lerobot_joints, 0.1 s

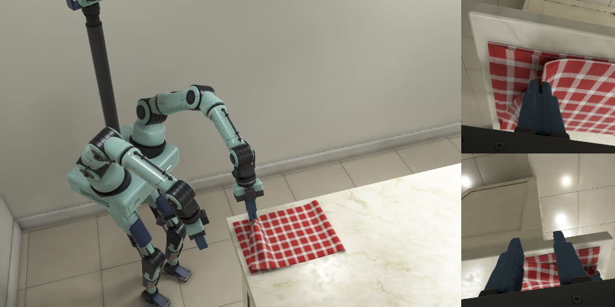R joints -2 28 -12 67 -5 71 -55, 498 -279 1031, 12 13 -98, -72 69 0, 38. L joints -19 52 9 62 -26 51 -13, 561 -59 957, 29 -24 -93, 71 70 4, 2. Torso joints 328. Camera 1092 -1016 2235, -40 63 -67, 86 50 -4
{"right_j1.pos": -2.2, "right_j2.pos": 28.5, "right_j3.pos": -11.9, "right_j4.pos": 66.9, "right_j5.pos": -4.9, "right_j6.pos": 71.3, "right_j7.pos": -55.2, "right_grip.pos": 40, "left_j1.pos": -18.9, "left_j2.pos": 51.6, "left_j3.pos": 9.2, "left_j4.pos": 61.8, "left_j5.pos": -26.3, "left_j6.pos": 51.4, "left_j7.pos": -13.0, "left_grip.pos": 2, "t1.pos": 328.0}

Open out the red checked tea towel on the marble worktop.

{"right_j1.pos": -8.3, "right_j2.pos": 39.8, "right_j3.pos": -12.4, "right_j4.pos": 54.3, "right_j5.pos": -8.1, "right_j6.pos": 77.5, "right_j7.pos": -47.2, "right_grip.pos": 40, "left_j1.pos": -18.0, "left_j2.pos": 48.4, "left_j3.pos": 9.4, "left_j4.pos": 65.8, "left_j5.pos": -27.0, "left_j6.pos": 46.3, "left_j7.pos": -13.5, "left_grip.pos": 0, "t1.pos": 327.8}
